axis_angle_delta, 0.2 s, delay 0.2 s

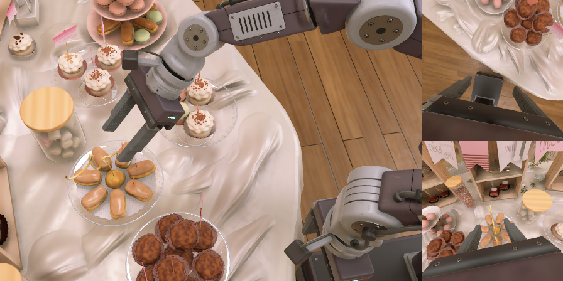R 707 -270 227, 62 19 -76, 30 -95 0, 60. L 407 8 221, 0 0 -100, 0 -100 0, 110. Camera 637 171 974, -11 -48 -87, -98 18 3

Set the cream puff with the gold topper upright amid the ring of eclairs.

right position: -3.3 -1.0 6.5; rotation: 0.08 0.93 0.37 0.5
left position: 0.0 0.0 0.0; rotation: -0.47 -0.88 -0.01 0.1
